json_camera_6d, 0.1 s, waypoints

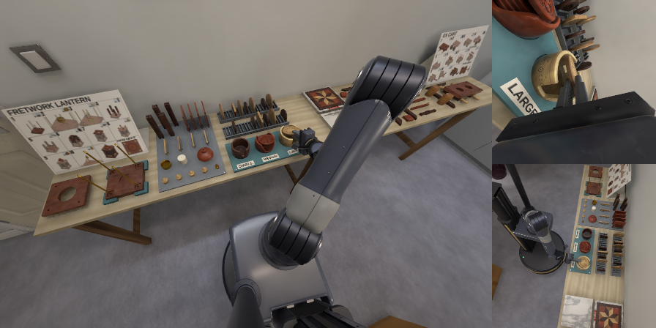R 239 -149 804, -29 -54 79, -12 -80 -59, 8. Base. Head -12 57. Camera 1486, 0 -54 -84
{"arm": {"position": [0.239, -0.149, 0.804], "rotation": [-0.949, 0.268, -0.167, -0.122, -0.801, -0.586], "gripper": 0.008}, "base": [0.000, 0.000, 0.000], "head": [-0.202, 1.001]}

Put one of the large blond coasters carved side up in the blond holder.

{"arm": {"position": [0.240, -0.146, 0.809], "rotation": [-0.949, 0.262, -0.175, -0.114, -0.802, -0.586], "gripper": 0.000}, "base": [0.000, 0.000, 0.000], "head": [-0.209, 0.999]}
